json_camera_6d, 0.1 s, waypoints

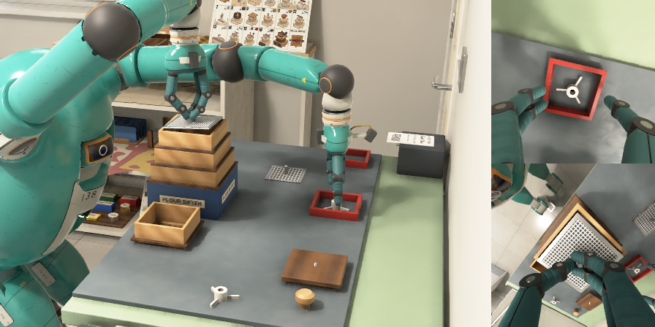R -120 -107 1497, 2 95 30, 87 -17 47, 0, tips 0 -4 143, 12 5 145, -12 4 144. L 198 50 1535, 5 93 37, -8 38 -92, 86, tips 0 56 146, 12 -48 147, -12 -47 146. Base. Camera 688, 1 -93 -38
{"right": {"position": [-0.120, -0.107, 1.497], "rotation": [-0.499, -0.250, 0.830, 0.866, -0.168, 0.470], "gripper": 0.000, "thumb": [0.000, -0.004, 0.143], "index": [0.012, 0.005, 0.145], "middle": [-0.012, 0.004, 0.144]}, "left": {"position": [0.198, 0.050, 1.535], "rotation": [0.995, -0.019, -0.093, -0.079, 0.376, -0.923], "gripper": 0.086, "thumb": [0.000, 0.056, 0.146], "index": [0.012, -0.048, 0.147], "middle": [-0.012, -0.047, 0.146]}, "base": [0.000, 0.000, 0.000]}

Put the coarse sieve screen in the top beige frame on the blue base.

{"right": {"position": [-0.123, -0.107, 1.501], "rotation": [-0.499, -0.251, 0.830, 0.867, -0.168, 0.470], "gripper": 0.000, "thumb": [0.000, -0.003, 0.143], "index": [0.012, 0.004, 0.144], "middle": [-0.012, 0.004, 0.144]}, "left": {"position": [0.198, 0.050, 1.535], "rotation": [0.995, -0.015, -0.098, -0.086, 0.378, -0.922], "gripper": 0.062, "thumb": [0.000, 0.045, 0.145], "index": [0.012, -0.033, 0.147], "middle": [-0.012, -0.031, 0.146]}, "base": [0.000, 0.000, 0.001]}
